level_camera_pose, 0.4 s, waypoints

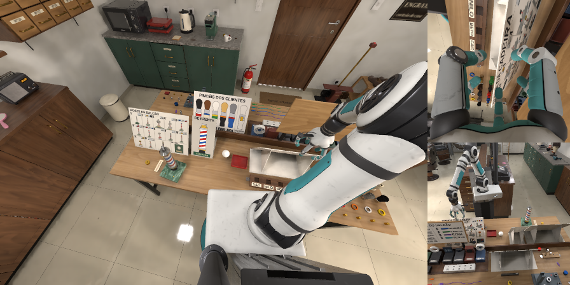R 482 633 369, -1 100 -1, 82 1 57, 80, tips 0 -48 147, 46 -15 147, 28 39 146, -28 39 146, -46 -15 147. Base. Camera 937, 0 84 54, 100 0 0
R620658342499600499582501557080t500500500i500500500m500500500r500500500l500500500 B500500500

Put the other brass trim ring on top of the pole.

R620658342499600499582501558079l499500500 B493430500
